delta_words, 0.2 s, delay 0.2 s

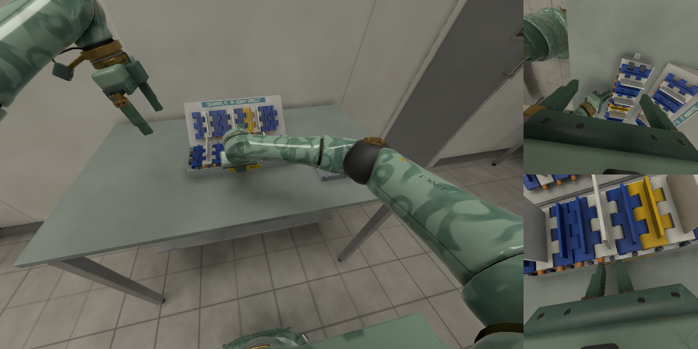R -84 439 475, -13 82 56, 98 1 21, 19. L -278 215 413, 20 98 4, -19 0 98, 110. Base. Head -11 46. Camera 1343, 0 72 70, 100 0 0

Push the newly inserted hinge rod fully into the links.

R right 1 up 2 near 3 tipaway 0 L right 0 E501500
